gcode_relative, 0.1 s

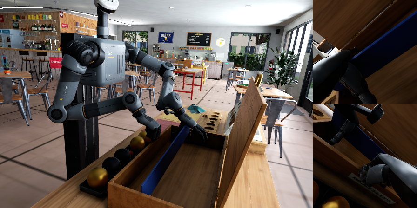R 420 -199 85, 3 1 -100, 99 -11 3, 0, tips 37 66 98, 25 43 65, 6 40 65, -13 37 60. L 569 -65 64, 0 1 -100, -99 12 0, 96, tips 17 37 106, 32 -130 106, 6 -131 107, -20 -130 104. Base. Camera 659 -1013 495, -26 93 -26, 96 29 6

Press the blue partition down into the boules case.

T2 G91 G1 X2.1 Y-0.2 Z-1.0
